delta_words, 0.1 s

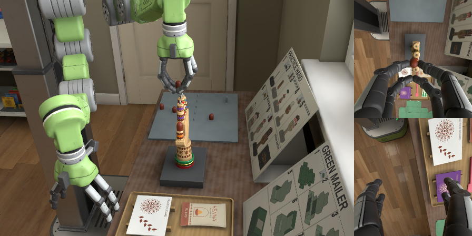R -250 636 638, 0 100 1, 94 1 -33, 126, tips 18 -74 147, 18 74 147, -18 74 147, -18 -74 147. L -21 462 901, -1 100 2, 99 1 -13, 13, tips 19 15 146, 18 -13 146, -18 -6 146, -18 6 145. Base. Camera 771, -2 53 85, 100 5 0

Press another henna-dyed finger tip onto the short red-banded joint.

R right 0 tipaway 0i500500500m500500500 L right 5 down 3 near 13 tipnear 1 close 13t500493497i500509496m500508496r500492497
